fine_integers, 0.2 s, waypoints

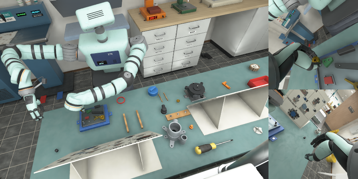R 528 -318 154, 0 0 -100, 99 17 0, 35, tips 12 16 105, 18 63 105, 3 63 106. L 457 -155 59, 1 0 -100, 85 52 0, 19, tips 14 -21 105, 18 -53 105, 4 -53 105. Base. Camera 973 164 738, -67 0 -74, 9 99 -8
52807,-31825,15389,-20268,-23989,33,3516,1239,1554,10469,1795,6315,10522,326,6345,10557,45695,-15512,5910,15297,27368,-5,1942,1442,-2116,10481,1807,-5308,10538,369,-5327,10490,0,0,0

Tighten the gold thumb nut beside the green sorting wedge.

52836,-31865,15361,-20265,-23985,34,3504,1250,1530,10470,1791,6323,10520,329,6351,10554,45720,-15584,5840,15303,27404,8,2188,1442,-2016,10481,1807,-5508,10538,368,-5482,10507,-5,-5,0
